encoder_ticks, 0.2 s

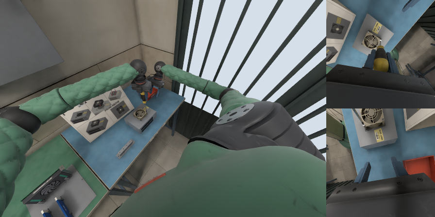R joints 27 56 -28 104 85 -94 -76, 684 -402 163, -12 41 -91, 96 28 0, 60. L joints 77 3 -86 98 77 -94 41, 610 -273 260, -1 0 -100, -80 -60 1, 29. Torso joints 875. Base. Head -38 50. Camera 126 -55 769, 50 -39 -77, -62 -79 0
2350,2680,1733,3229,3016,979,1180,60,2919,2081,1068,3163,2923,974,2517,29,875,0,0,2048,1615,2616

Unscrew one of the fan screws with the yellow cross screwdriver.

2350,2680,1733,3229,3016,979,1180,60,2921,2081,1069,3164,2925,972,2518,0,875,0,0,2048,1615,2616
